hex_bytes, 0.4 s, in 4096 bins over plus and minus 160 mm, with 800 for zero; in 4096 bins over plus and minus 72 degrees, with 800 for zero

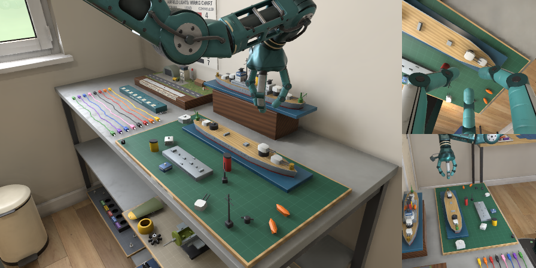R 152 291 725, 0 100 0, 59 0 -81, 35, tips 0 -26 153, 23 13 152, -22 13 152. Base. Camera 491, -2 46 89, 100 5 0

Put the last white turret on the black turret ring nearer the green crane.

7358638657C27DA8D5BCF8007E28018008008007DD8127FE800800800
